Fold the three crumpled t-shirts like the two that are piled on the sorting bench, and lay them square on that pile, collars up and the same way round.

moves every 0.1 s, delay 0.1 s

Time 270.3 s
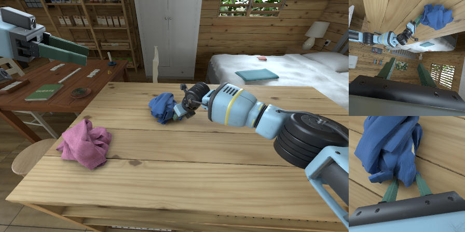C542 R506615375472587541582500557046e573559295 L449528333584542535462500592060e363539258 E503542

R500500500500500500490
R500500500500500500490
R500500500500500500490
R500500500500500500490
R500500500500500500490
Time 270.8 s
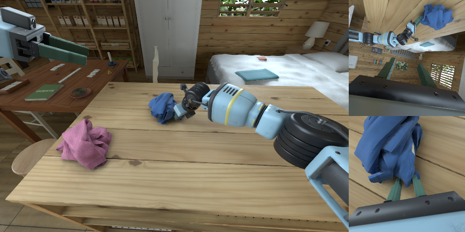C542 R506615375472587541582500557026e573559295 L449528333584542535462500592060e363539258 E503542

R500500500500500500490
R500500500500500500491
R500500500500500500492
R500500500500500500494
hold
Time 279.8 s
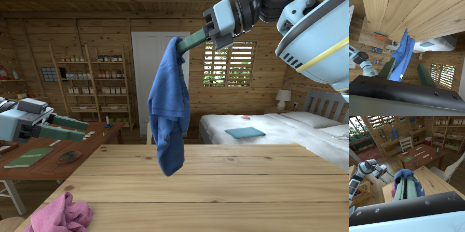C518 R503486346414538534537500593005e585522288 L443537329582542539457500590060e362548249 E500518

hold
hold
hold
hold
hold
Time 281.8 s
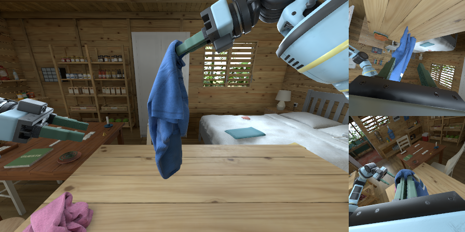C518 R503489346417541537547516587005e587521287 L443537329582542539457500590060e362548249 E500518

R501505498486509503500
R501506499486510503500
R501507499486510502500
R501507498485509502500
R501507498485509502500
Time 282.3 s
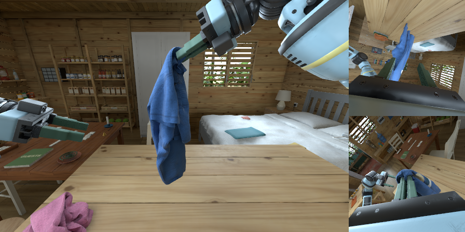C518 R503492345422548539559540570005e588519286 L443537329582542539457500590060e362548249 E500518

R501506498486509502500
R501506498486510502500
R501506498485510502500
R501506498485509502500
R500506499486509503500
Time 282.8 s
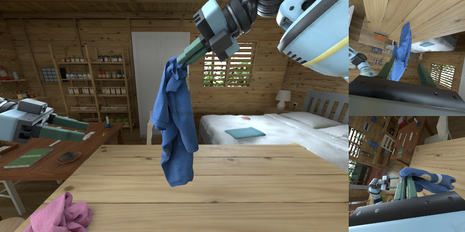C518 R504495344426556538568558545005e587517285 L443537329582542539457500590060e362548249 E500518

R501506499487510503500
R501505499487511503500
R501504499488512503500
R501505498488512503500
R501506498488512503500
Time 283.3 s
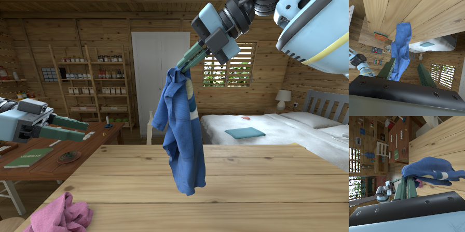C518 R504498344431561539570570515005e587515284 L443537329582542539457500590060e362548249 E500518

R501506499488513503500
R501506499489513503500
R500505498489512503500
R501505498488512503500
R500505499488512503500
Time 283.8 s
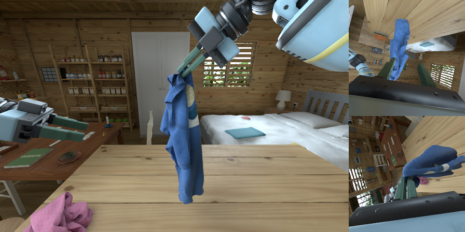C518 R505501343437566541566573483005e587513283 L443537329582542539457500590060e362548249 E500518

R501505499488513503500
R501504498488513503500
R501504498489512503500
R501504498489512503500
R500505498489512503500
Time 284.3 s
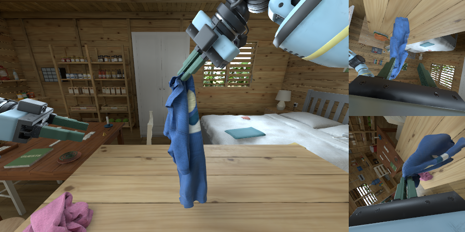C518 R505504342442571540554570453005e585511282 L443537329582542539457500590060e362548249 E500518

R500504498490510503500
R500503499492508502500
R500502500495505501500
R500501500498503501500
hold
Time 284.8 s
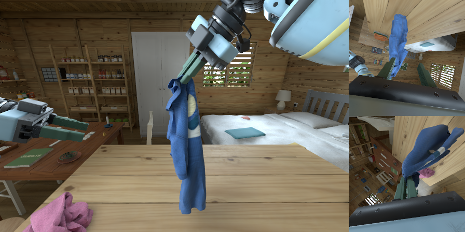C518 R505506342445574538544565438005e584511282 L443537329582542539457500590060e362548249 E500518

R501499500500500500500
hold
hold
hold
R500500500
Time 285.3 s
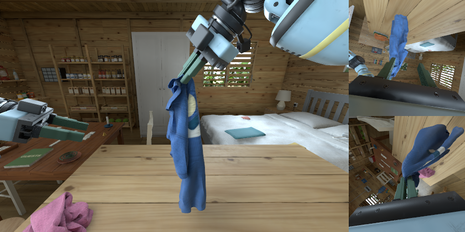C518 R505505342445574538544565438005e584511282 L443537329582542539457500590060e362548249 E500518

hold
hold
hold
hold
hold
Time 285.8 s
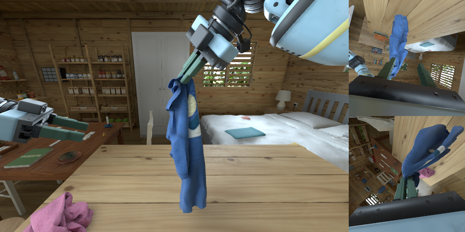C518 R505505342445574538544565438005e584511282 L443537329582542539457500590060e362548249 E500518

hold
hold
hold
hold
hold
hold
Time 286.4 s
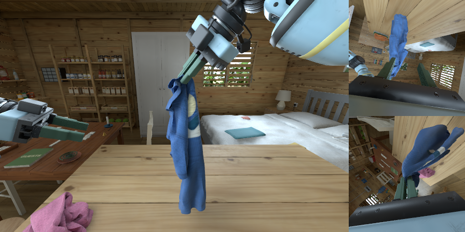C518 R505505342445574538544565438005e584511282 L443537329582542539457500590060e362548249 E500518

hold
hold
hold
hold
hold
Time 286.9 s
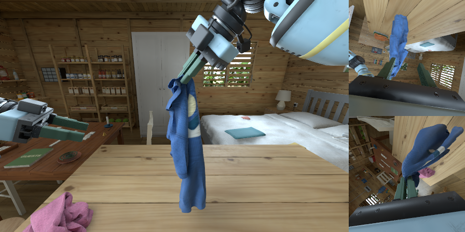C518 R505505342445574538544565438005e584511282 L443537329582542539457500590060e362548249 E500518

hold
hold
R500500498502497499500 L508498503501504497503
R500500496504494497500 L517496506502508494497
R500499495507491495500 L526494508502511491500
R500498493509488494500 L531493509502512489497
